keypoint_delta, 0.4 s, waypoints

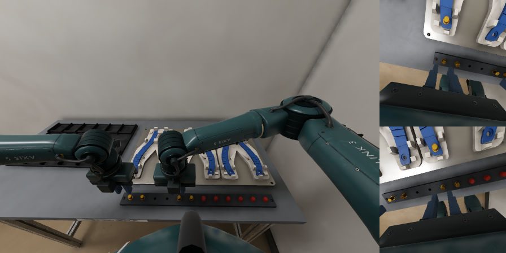R -40 422 196, 0 100 1, 100 0 -2, 23. L -217 421 199, -1 100 0, 100 1 -2, 23. Base. Camera 1361, 0 62 79, 100 0 0

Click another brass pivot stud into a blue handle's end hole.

R501550501 L504550499
